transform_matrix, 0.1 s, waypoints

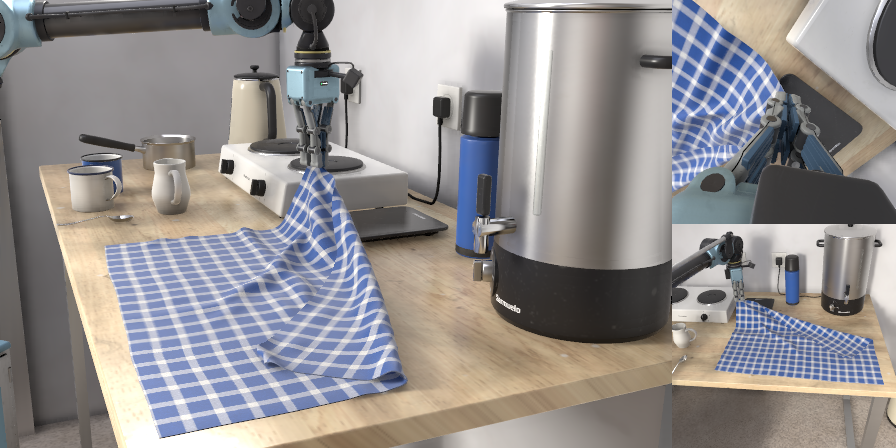R 990 327 1015, 1 1 -100, 38 92 1, 2. Camera 1556 -955 1273, -36 89 -26, 93 38 0
matrix: -0.923 0.384 0.006 0.990 0.384 0.923 0.009 0.327 -0.002 0.011 -1.000 1.015; gripper: 0.002

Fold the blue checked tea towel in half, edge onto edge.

matrix: -0.761 0.649 -0.001 0.915 0.649 0.761 0.014 0.281 0.010 0.010 -1.000 1.072; gripper: 0.000
